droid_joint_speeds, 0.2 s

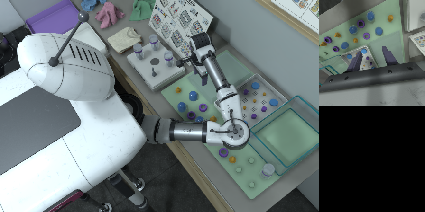R joints 50 93 -77 125 99 -98 85, 619 84 236, 1 1 -100, 15 99 1, 59. Torso joints 663. Base. Camera 175 -487 1261, 19 47 -86, 83 -55 -12

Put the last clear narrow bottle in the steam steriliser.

[0.74, 0.14, -0.09, 0.11, 0.08, 0.18, -0.62, 0.47, 0.005, 0.000, 0.000, 0.00]
